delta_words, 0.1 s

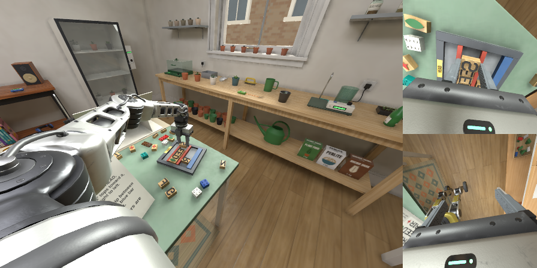R 439 133 -101, 0 100 0, 77 0 -64, 110. L -103 494 593, 0 100 0, 92 0 -38, 41. Base. Head 40 36. Camera 1374, 0 59 81, 100 0 0

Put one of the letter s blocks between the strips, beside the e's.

R right 0 L down 12 near 2 tipaway 0 close 10 B500500500
